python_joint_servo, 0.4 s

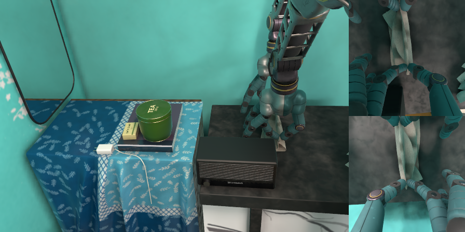R joints 52 36 -20 96 13 42 -73, 302 -755 999, 0 19 -98, 100 -6 -1, 0, tips 0 -17 233, 37 124 232, 0 11 236, -37 124 233. L joints -59 77 9 84 -24 29 78, 298 -561 1000, -3 -20 -98, -99 10 1, 0, tips 0 17 233, 37 -124 233, 0 -10 236, -37 -124 232. Torso joints 306. Camera 445 443 1770, 20 -81 -56, -98 -17 -10
right.servo_j([0.908, 0.633, -0.354, 1.667, 0.224, 0.734, -1.275])
right.gripper.move(0.000)
right.move_thumb(0.000, -0.017, 0.233)
right.move_index(0.037, 0.124, 0.232)
right.move_middle(0.000, 0.011, 0.236)
right.move_ring(-0.037, 0.124, 0.233)
left.servo_j([-1.026, 1.343, 0.162, 1.465, -0.411, 0.513, 1.358])
left.gripper.move(0.000)
left.move_thumb(0.000, 0.017, 0.233)
left.move_index(0.037, -0.124, 0.233)
left.move_middle(0.000, -0.010, 0.236)
left.move_ring(-0.037, -0.124, 0.232)
torso.move(0.306)

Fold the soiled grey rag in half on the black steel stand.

right.servo_j([0.956, 0.647, -0.357, 1.698, 0.256, 0.688, -1.350])
right.move_thumb(0.000, -0.006, 0.228)
right.move_middle(0.000, -0.006, 0.230)
left.servo_j([-1.079, 1.363, 0.143, 1.499, -0.403, 0.454, 1.403])
left.move_thumb(0.000, 0.001, 0.226)
left.move_index(0.037, -0.123, 0.232)
left.move_middle(0.000, 0.013, 0.225)
left.move_ring(-0.037, -0.123, 0.233)
torso.move(0.305)
